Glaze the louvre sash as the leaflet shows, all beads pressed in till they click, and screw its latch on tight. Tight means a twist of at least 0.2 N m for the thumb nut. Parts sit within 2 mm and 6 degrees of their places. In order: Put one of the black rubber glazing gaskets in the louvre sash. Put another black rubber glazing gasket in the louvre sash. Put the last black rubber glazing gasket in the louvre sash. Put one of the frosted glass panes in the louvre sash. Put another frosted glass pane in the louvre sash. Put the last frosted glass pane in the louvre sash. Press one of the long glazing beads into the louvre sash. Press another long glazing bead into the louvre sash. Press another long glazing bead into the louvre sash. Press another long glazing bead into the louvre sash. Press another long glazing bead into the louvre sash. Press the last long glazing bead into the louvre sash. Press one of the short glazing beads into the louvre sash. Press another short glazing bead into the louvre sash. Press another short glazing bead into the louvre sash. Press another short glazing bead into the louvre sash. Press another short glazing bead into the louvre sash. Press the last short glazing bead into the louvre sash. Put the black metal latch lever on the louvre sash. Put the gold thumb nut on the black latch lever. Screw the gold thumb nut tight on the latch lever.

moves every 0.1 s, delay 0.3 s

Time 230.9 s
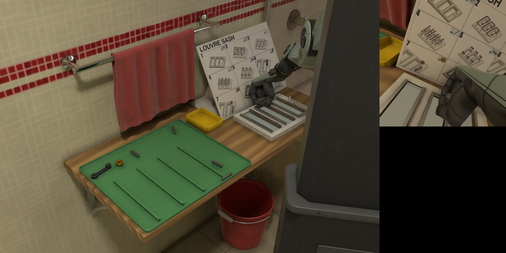C534 R571708594494598480444513582000t523544629i525566630m508554575r486551568e591605511

R500499499
R500497500
R500495500
R500491500
R500487501t500506497i500494497
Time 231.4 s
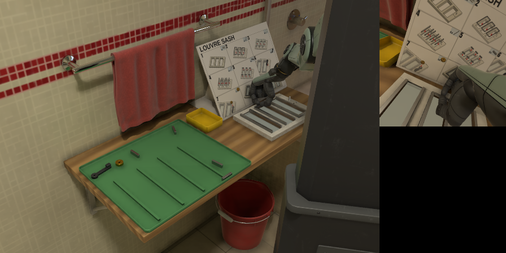C534 R572707594494598480444513582000t523545629i525567631m508554575r486551568e591609508

R500490501
hold
hold
Rt500503499i501497499
hold
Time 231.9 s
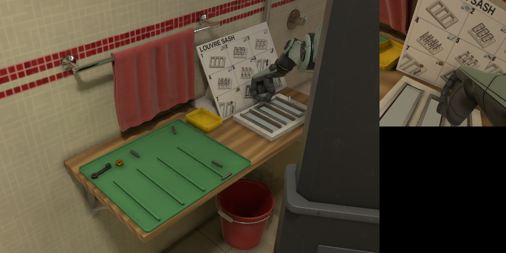C534 R572703595494598480444513582000t523549627i525564629m508554575r486551568e591612505

R500496498500501500500t500502499m500500501
R499487496500502500500t500499500i500501500m500499506r500499504
R498481494501502500500t500495501i499505501m500498509r500497508
R495486489501505500500t500494501i499507501m500497510r500498507
R491496481501508500500m500500508r500499507
